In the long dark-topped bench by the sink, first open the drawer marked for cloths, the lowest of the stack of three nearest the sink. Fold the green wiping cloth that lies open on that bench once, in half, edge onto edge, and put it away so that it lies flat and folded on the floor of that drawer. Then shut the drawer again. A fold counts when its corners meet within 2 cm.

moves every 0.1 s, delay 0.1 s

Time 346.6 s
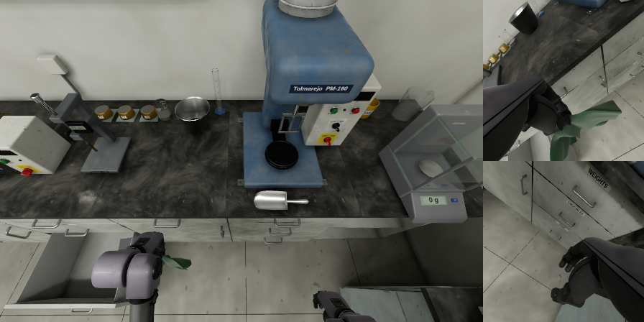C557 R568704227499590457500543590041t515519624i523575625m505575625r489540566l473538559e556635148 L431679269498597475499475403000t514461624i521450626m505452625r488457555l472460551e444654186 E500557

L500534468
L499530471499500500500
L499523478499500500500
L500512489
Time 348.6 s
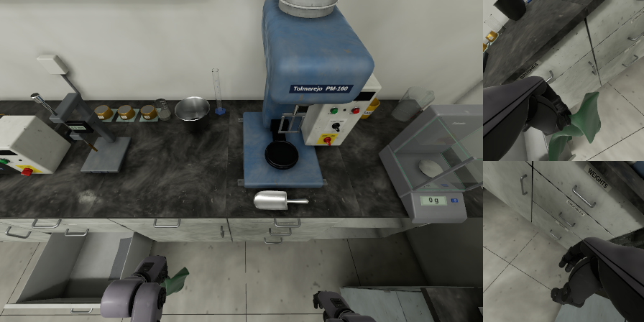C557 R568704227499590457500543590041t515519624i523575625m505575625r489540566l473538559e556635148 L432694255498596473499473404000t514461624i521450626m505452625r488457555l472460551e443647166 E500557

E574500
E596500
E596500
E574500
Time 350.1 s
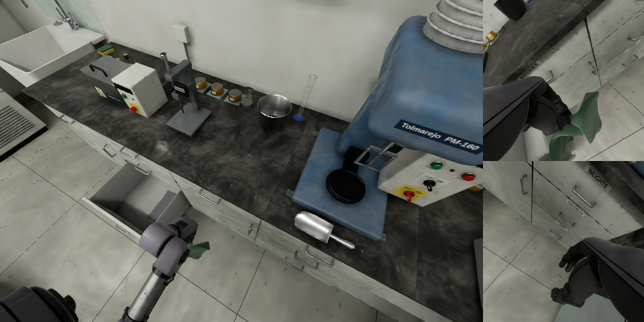C557 R556704195479590463543543579041t515519624i523575625m505575625r489540566l473538559e508635132 L450694286485596477453473416000t514461624i521450626m505452625r488457555l472460551e418647202 E529557

B500513500
B500520500
B500527500
B500533500
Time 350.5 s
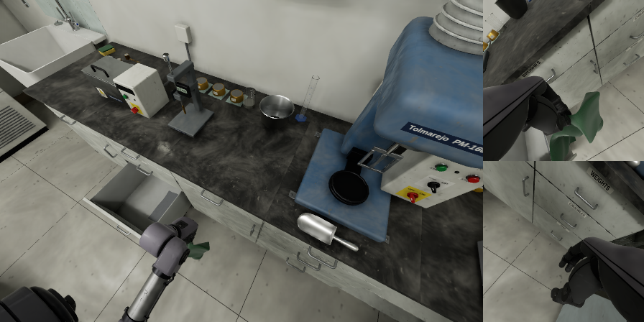C557 R556703195479590463543543579041t515519624i523575625m505575625r489540566l473538559e508635132 L450694285485596477453473416000t514461624i521450626m505452625r488457555l472460551e418647202 E529557

B500539500
B500545500
B500550500
B500556500
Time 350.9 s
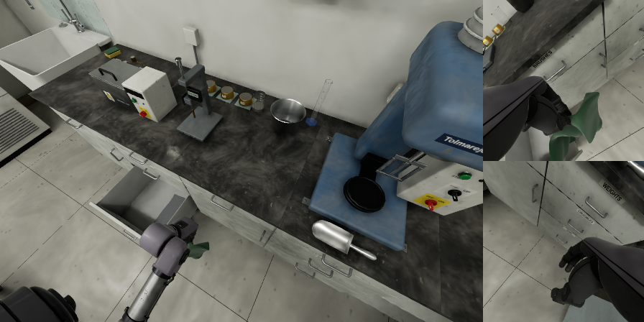C557 R556704195479590463543543579041t515519624i523575625m505575625r489540566l473538559e508635132 L450694286485596477453473416000t514461624i521450626m505452625r488457555l472460551e418647202 E529557

B501559500
B501563500
L499500501 B500566499
B500569499
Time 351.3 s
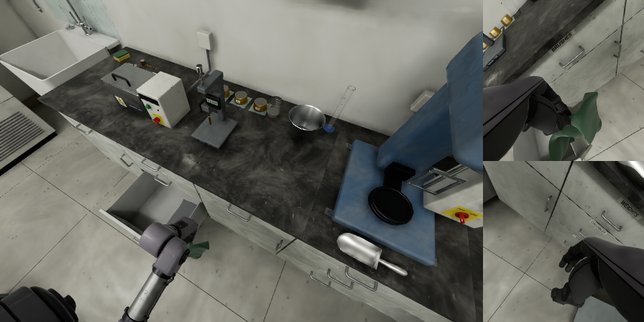C557 R556704195479590463543543579041t515519624i523575625m505575625r489540566l473538559e508635132 L450694286485596477453473416000t514461624i521450626m505452625r488457555l472460551e418647202 E529557

B500572500
B500575500
B500575500
B500576500
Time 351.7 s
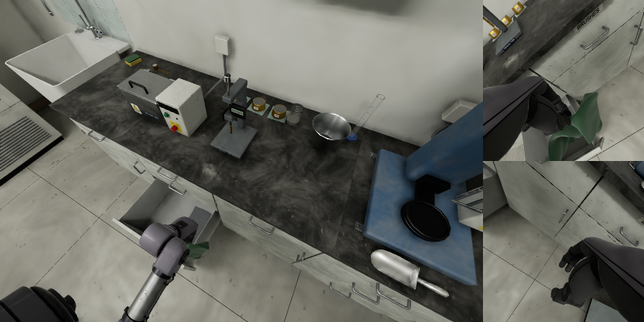C557 R556704195479590463543543579041t515519624i523575625m505575625r489540566l473538559e508635132 L450695286485596477453473416000t514461624i521450626m505452625r488457555l472460551e417647202 E529557

B501575500
B501575500
B500574500
B500572500
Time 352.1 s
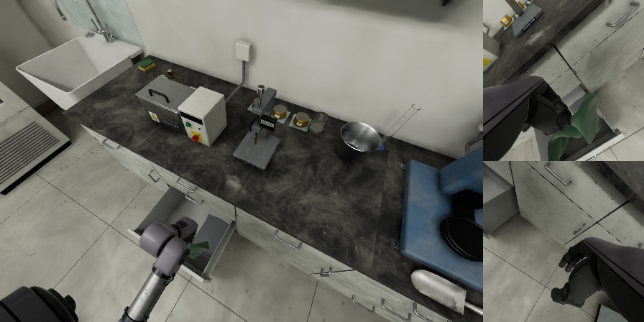C557 R556704195479590463543543579041t515519624i523575625m505575625r489540566l473538559e508635132 L450694286485596477453473416000t514461624i521450626m505452625r488457555l472460551e418647202 E529557

B500570499
B500567499
B500563500
B500558500
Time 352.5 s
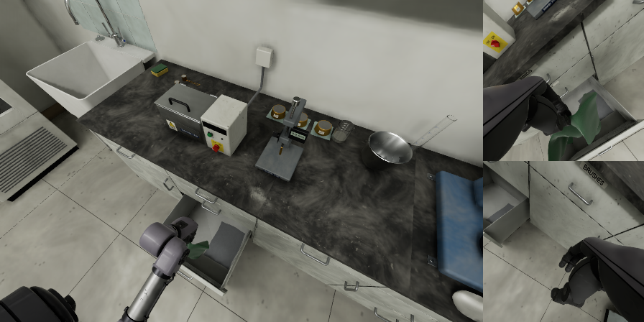C557 R556704195479590463543543579041t515519624i523575625m505575625r489540566l473538559e508635132 L450694286485596477453473416000t514461624i521450626m505452625r488457555l472460551e417647202 E529557

B500555500
B500549500
B501544500
B501537500
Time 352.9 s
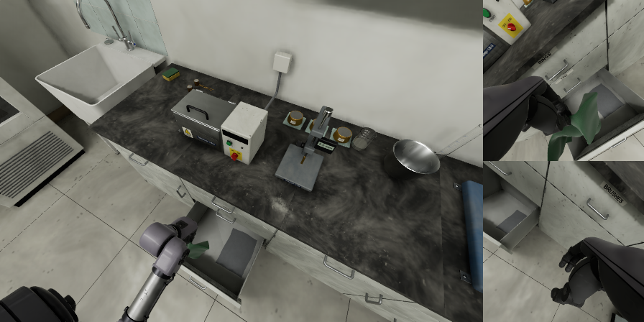C557 R556704195479590463543543579041t515519624i523575625m505575625r489540566l473538559e508635132 L450694286485596477453473416000t514461624i521450626m505452625r488457555l472460551e418647202 E529557

B500531500
B500526500
B500519500
B500513500
